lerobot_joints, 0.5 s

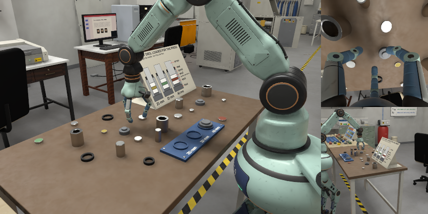R joints 26 31 99 4 45 -42, 448 -227 80, -1 -1 -100, 97 24 -1, 63, tips 0 -39 147, 34 19 147, -34 20 147. Torso joints 282. Base. Camera 311 693 511, 3 -92 -39, -100 -3 0
{"j1.pos": 25.9, "j2.pos": 30.6, "j3.pos": 98.5, "j4.pos": 3.7, "j5.pos": 44.7, "j6.pos": -42.2, "grip.pos": 44, "thumb_x.pos": 0.0, "thumb_y.pos": -39.4, "thumb_z.pos": 146.6, "index_x.pos": 34.2, "index_y.pos": 19.3, "index_z.pos": 146.9, "middle_x.pos": -34.1, "middle_y.pos": 19.9, "middle_z.pos": 146.6, "t1.pos": 282.4, "forward.pos": 0.0, "left.pos": 0.0, "turn_left.pos": 0.0}

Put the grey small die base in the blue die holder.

{"j1.pos": 23.4, "j2.pos": 37.6, "j3.pos": 90.5, "j4.pos": 4.1, "j5.pos": 45.3, "j6.pos": -39.9, "grip.pos": 45, "thumb_x.pos": 0.0, "thumb_y.pos": -39.7, "thumb_z.pos": 146.9, "index_x.pos": 34.5, "index_y.pos": 19.4, "index_z.pos": 147.0, "middle_x.pos": -34.3, "middle_y.pos": 20.2, "middle_z.pos": 146.7, "t1.pos": 282.5, "forward.pos": 0.0, "left.pos": 0.0, "turn_left.pos": 0.0}
